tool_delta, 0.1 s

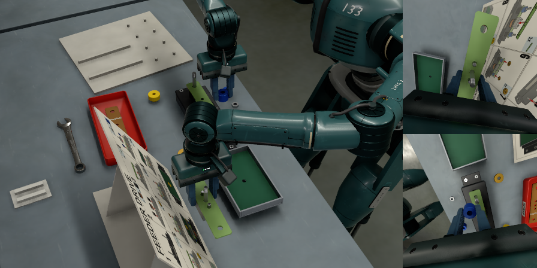R 34 980 1170, 2 100 1, -95 2 -31, 26. L -16 971 830, 0 100 1, -93 0 -38, 36. Base. Camera 1128, -1 69 72, 100 2 0

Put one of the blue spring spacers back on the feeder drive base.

R503518508499500494474 L500500498500500500490 B500500500
